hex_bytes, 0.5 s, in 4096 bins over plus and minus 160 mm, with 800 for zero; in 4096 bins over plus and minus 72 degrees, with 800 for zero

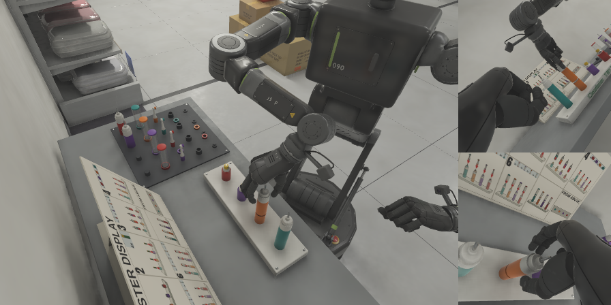R 99 604 436, 0 100 0, -98 0 -21, 42, tips 15 18 124, 24 75 125, 7 75 126, -10 40 66, -21 39 59. L 387 624 371, -79 61 -10, 62 77 -15, 0, tips 35 -65 102, 21 -42 64, 6 -40 64, -10 -38 59, -22 -37 55. Base. Camera 741, 1 72 70, 100 -2 0

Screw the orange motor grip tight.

7FD7F57F88038022978F5800800800800800800800800800800800800800800800800800800800800800FFF800800800800800800800800800800800800800800800800800800
